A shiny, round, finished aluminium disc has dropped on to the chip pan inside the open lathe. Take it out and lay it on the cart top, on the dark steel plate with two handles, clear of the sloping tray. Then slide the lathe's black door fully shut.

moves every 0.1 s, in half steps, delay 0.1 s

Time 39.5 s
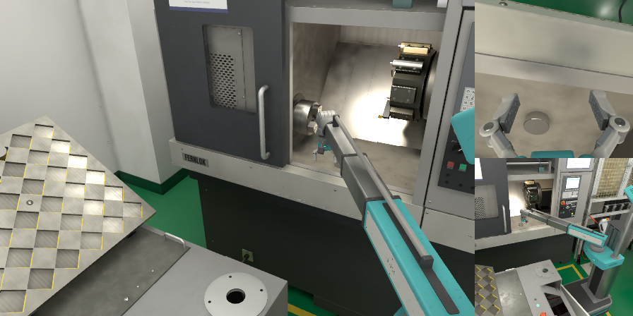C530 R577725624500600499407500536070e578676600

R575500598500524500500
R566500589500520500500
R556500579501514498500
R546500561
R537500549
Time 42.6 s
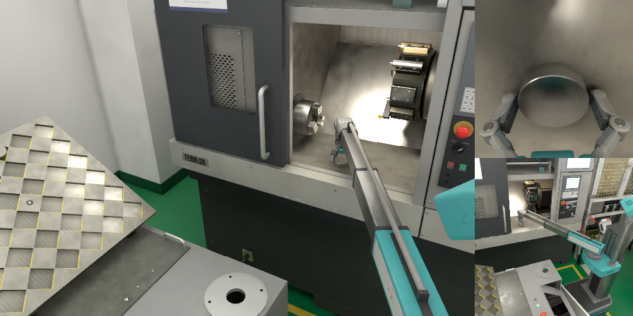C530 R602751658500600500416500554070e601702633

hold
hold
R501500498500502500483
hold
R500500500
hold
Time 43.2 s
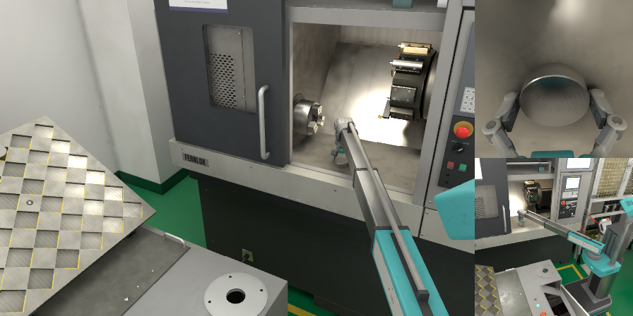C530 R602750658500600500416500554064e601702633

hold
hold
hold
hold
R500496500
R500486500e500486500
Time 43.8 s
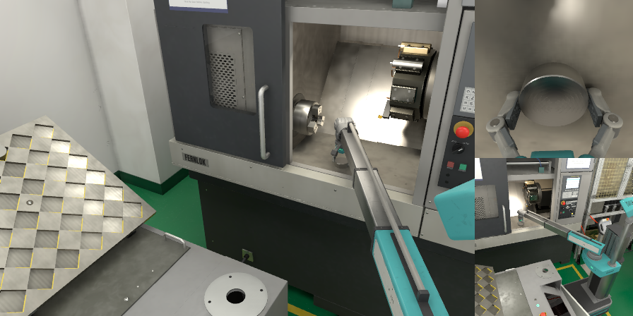C530 R602750658500600500416500554063e601702633

R500468500e500470500
R500452500e500458500
R500440500e500454500
R499440497e501456498
R499440497e501456498
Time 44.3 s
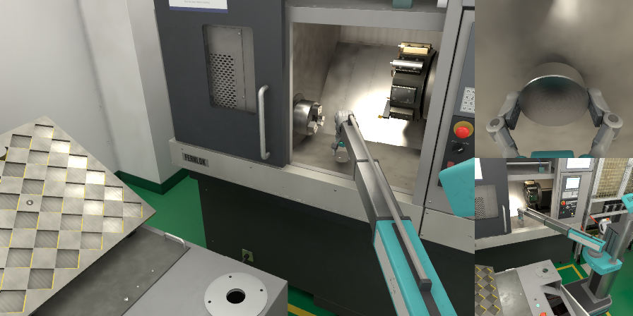C530 R602741658500600500416500554063e601693633

R500440500e500456500
R500442500e502456501
R500448500e502456501
R500462500e502464501
hold
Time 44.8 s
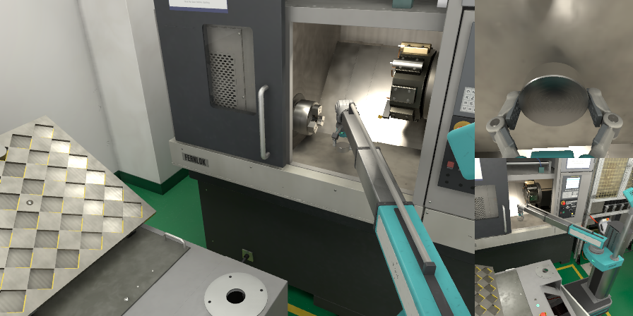C530 R602728658500600500416500554063e601681633

hold
hold
hold
R487498483
R471498462
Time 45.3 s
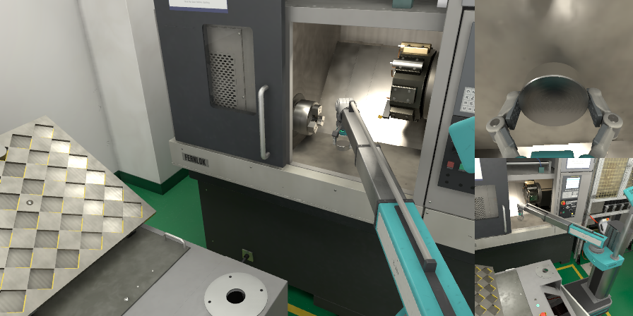C530 R602727658500600500416500554063e601679633

R452498443
R441498429
R428498417
R421498408
R416498405
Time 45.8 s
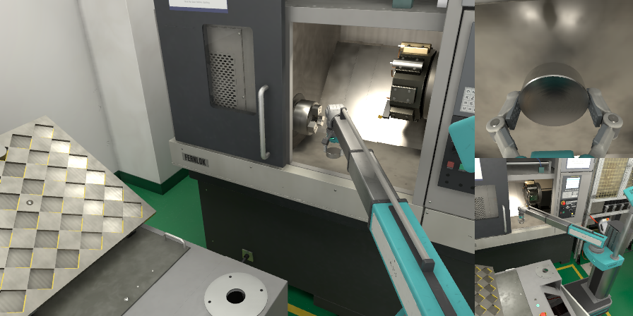C530 R586727640501600500416500555063e588678618

R415500407
R413500411
R413498411
R414500413
R412500412
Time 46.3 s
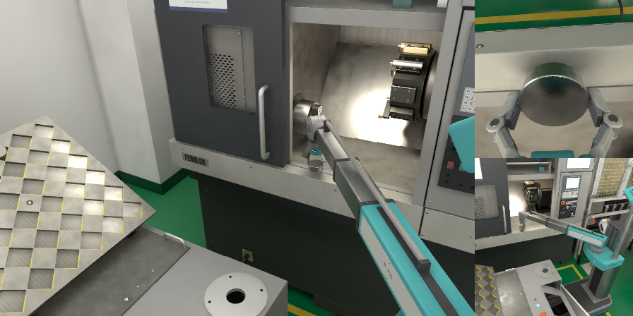C530 R563727615501600500416501554063e567678593

R411498414
R408500415
R407500417
R407500417
R406498418
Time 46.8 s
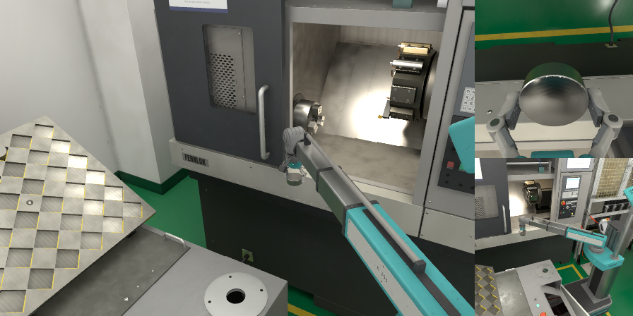C530 R538727592501600500416501554063e545679570

R405498420
R406500423
R405500425
R403498424
R400498424
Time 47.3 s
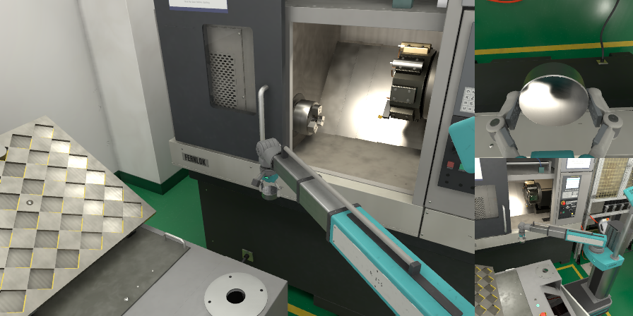C530 R511727571501600500416501554063e523679550

R400500424
R399500426
R398500428
R396498429
R396500429
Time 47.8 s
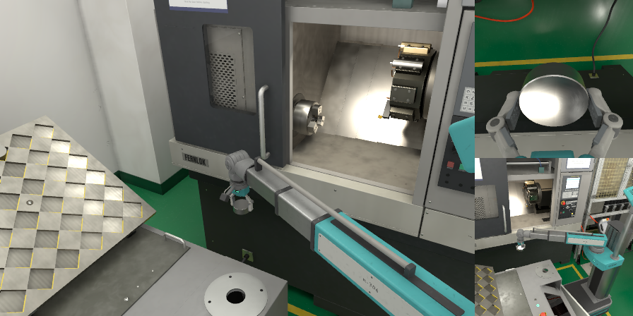C530 R484727551501600500416501554063e499678532

R397500431
R398500432501500503500
R397498434
R393498434
R394500436
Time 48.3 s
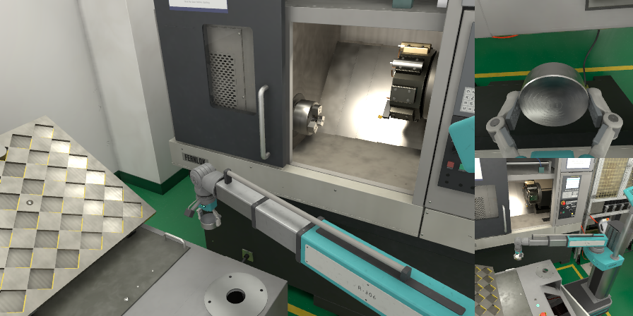C530 R455727532500600501416500554063e474678516

R392500435
R394498436
R393498438
R392500440
R393500441
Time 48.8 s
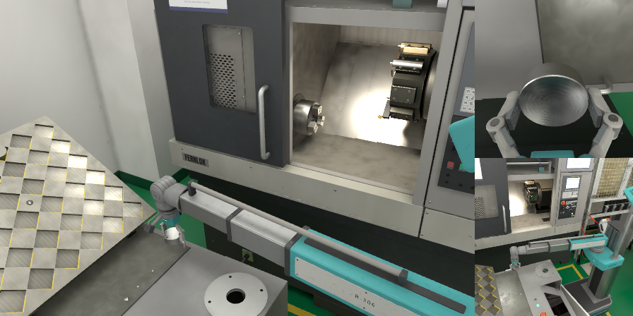C530 R425727515501600500416500554063e447678501

R394500444
R401498448
R413498455
R430498465
R448498475
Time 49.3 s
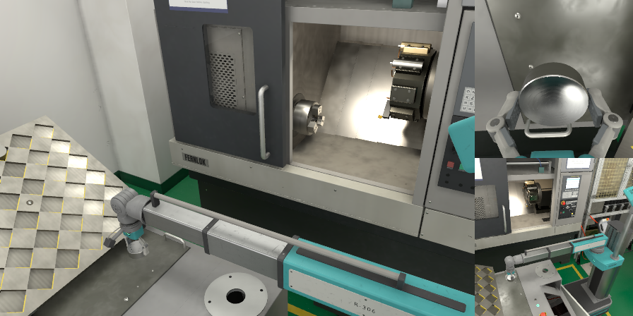C530 R399727502501600500416500554063e421678490

R464500482
R477500487
R490500494
hold
hold
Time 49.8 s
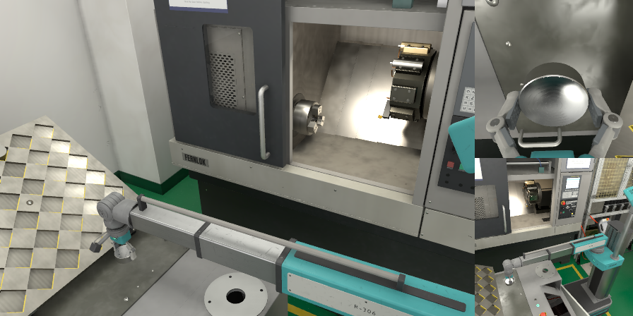C530 R391727498500600500416500554063e413679486

hold
R500502500
R500514500e502518501
R500532500e502532501
R500548500e502542501
R500556500e502546501
R503554499e502544501
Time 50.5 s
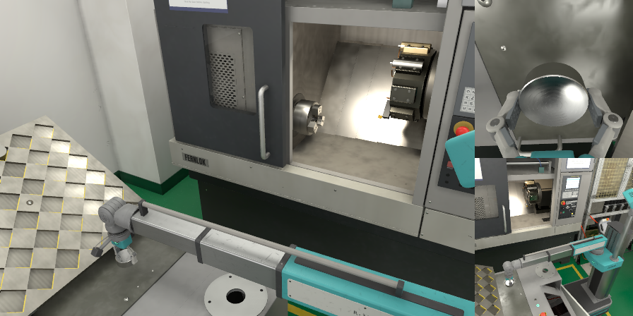C530 R391733498500600500416500554063e413684486

R503554499e502544501
R500552500e500544500
R500540500e499542502
R500524500e500526500
hold
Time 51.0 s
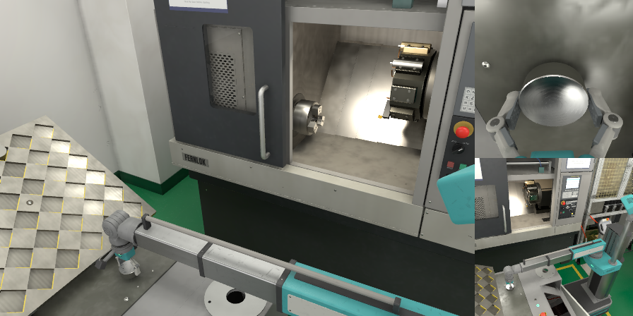C530 R391746498500600500416500554063e413697486

hold
hold
hold
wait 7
R500500500500500500510
hold
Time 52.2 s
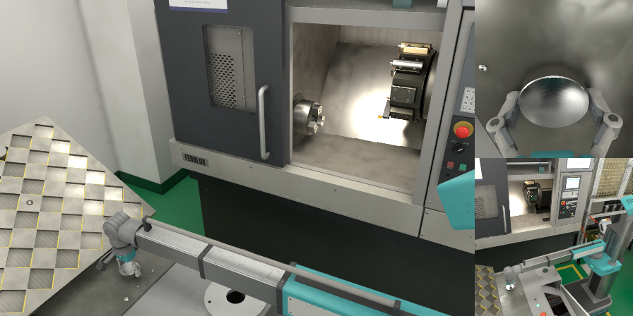C530 R392746498500600500416500554063e413698486

hold
hold
hold
hold
R500494500
R500482500e500482500
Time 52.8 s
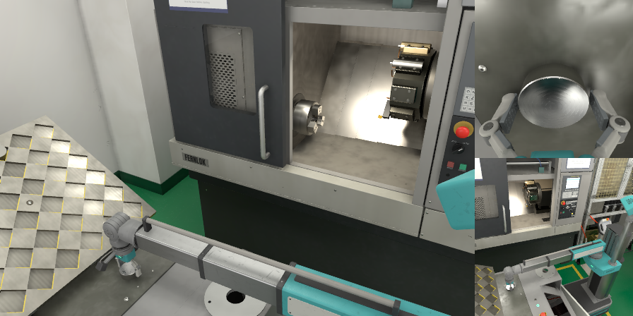C530 R392747498500600500416500554070e413698486

R500464500e500468500
R500452500e500456500
R500448500e500454500
R500454500e500456500
R500466500e500468500
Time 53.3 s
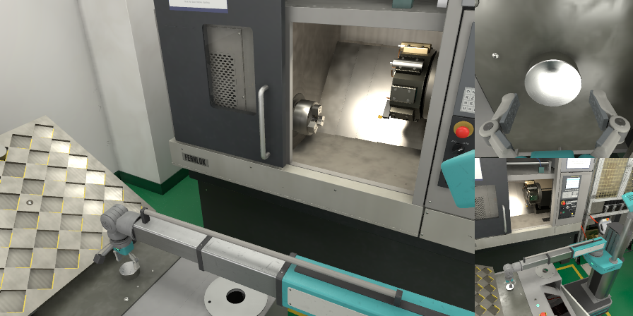C530 R391738498500600500416500554070e413689486

hold
hold
R517502514505500496500
R536500530511502493500
R554496547519504488500
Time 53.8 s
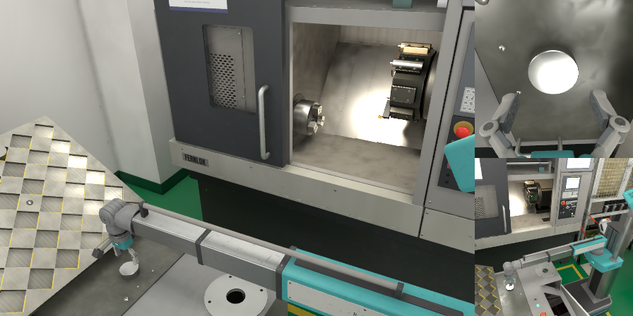C530 R393734499502600502416500554070e413685487

R568494562525504484500
R580488574529504482500
R587484582533504480500
R588478588534506478500
R587474589532506477500
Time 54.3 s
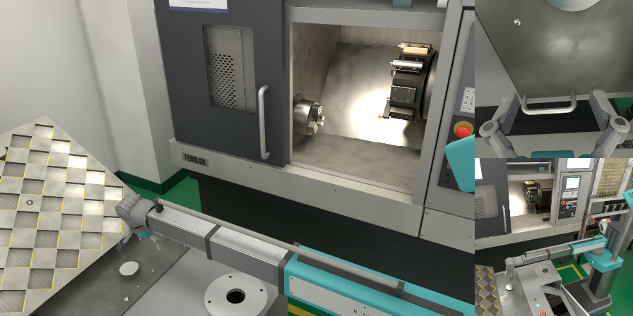C530 R412731517516596524418500558070e424685492

R584470590532504477500
R582466591532504477500
R580462590531506479500
R579458592530506476500
R575454590530504476500
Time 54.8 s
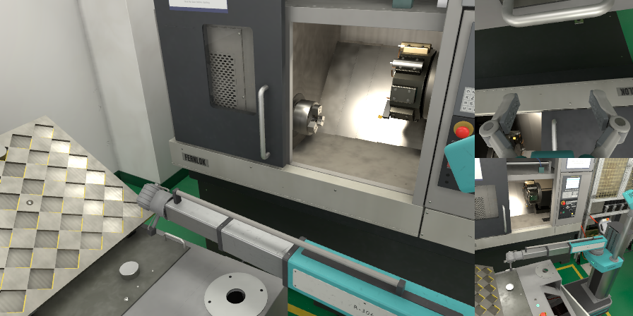C530 R435724541537580548421499562070e436685503

R575452590530504476500
R575450590529504478500
R572448588529504478500
R573444590528504475500
R572444588527506477500
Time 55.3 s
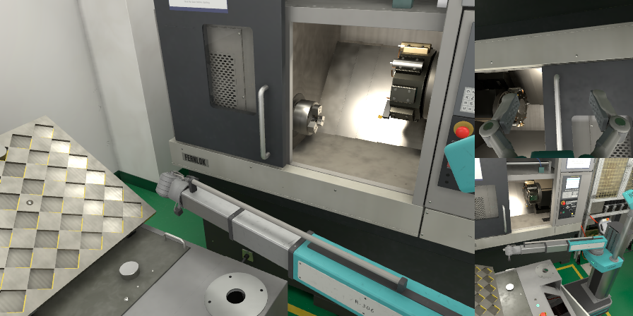C530 R455712565554555564424499565070e447685517

R570442587527504477500
R568440586527504477500
R569438588527504477500
R567440587527504477500
R568438586526504476500
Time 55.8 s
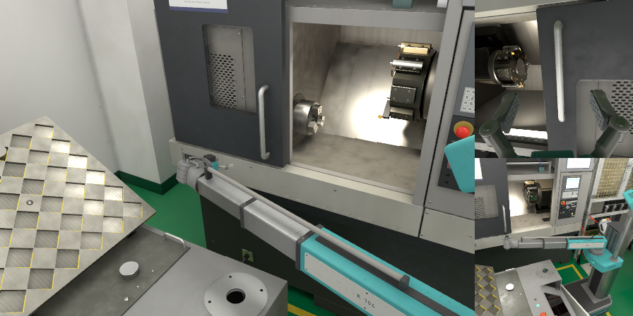C530 R475697588566525571427499568070e459685535

R570442587526504476500
R574458589519504483500
R574478589509502492500
R571488585
R566494577501500498483
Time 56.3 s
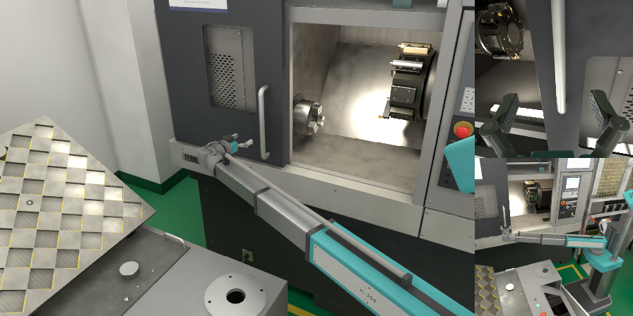C530 R495685612571500571429499571070e474685557

R557498565
R546502552
R539500541
R532500532
R522498522
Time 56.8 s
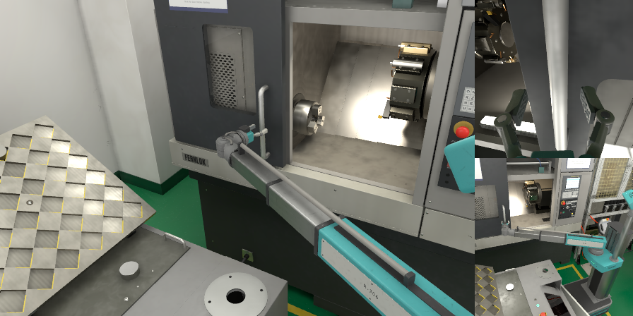C530 R510685628571499571429500571053e487685572

R514498515
hold
hold
hold
hold
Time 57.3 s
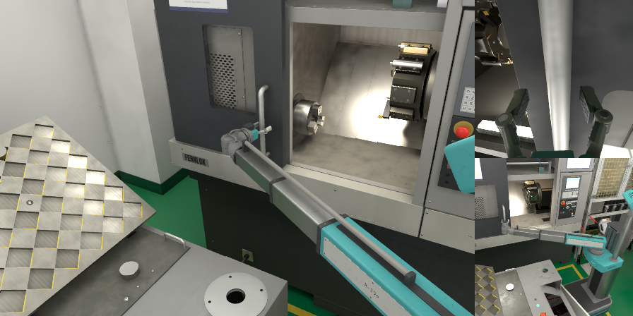C530 R513685632571499571429499571053e490685575

R498500503499500502460
R493500505499500502460
R494500503500500500460
R500500500500500500460
R510498494500500500460
